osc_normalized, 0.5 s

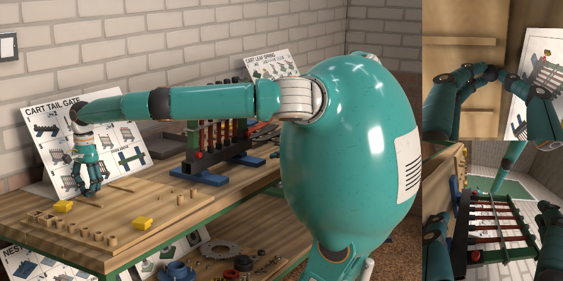R 287 -174 963, 23 95 21, -23 -16 96, 126, tips 0 -75 146, 12 74 147, -12 74 147. L 598 421 880, 0 0 -100, 100 2 0, 13, tips 0 15 145, 12 -16 146, -12 -14 146. Base. Camera -721 1568 1523, 58 -77 -28, -80 -60 -1

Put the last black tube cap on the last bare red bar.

[0.000, 0.000, 0.000, 0.000, 0.000, 0.000, -1.00, 0.000, 0.000, 0.000, 0.000, 0.000, 0.000, 0.000, 0.000, 0.000, 0.001, 0.006, 0.049, 0.000, 0.000, 0.000, 1.00, 0.000, 0.000, 0.000, 0.000, 0.000, 0.000, 0.000, 0.000, 0.000, 0.000, 0.000, 0.000]
